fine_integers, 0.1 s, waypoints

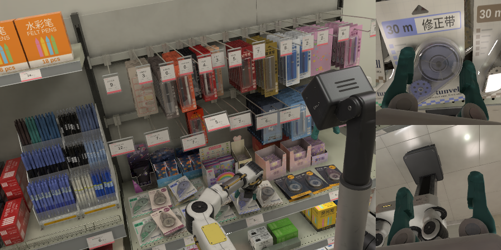R 418 -292 355, 0 0 -100, 0 -100 0, 72. L 588 -50 38, 43 1 -90, -35 -92 -17, 58. Camera -460 372 963, 88 -18 -45, -27 -95 -13
41821,-29245,35509,31414,-8,-41,7200,58798,-4983,3817,-29167,5969,-6525,5813

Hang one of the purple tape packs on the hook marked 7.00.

41820,-29262,35566,31405,-9,-22,7200,58391,-5077,5502,-29169,5968,-6554,4000
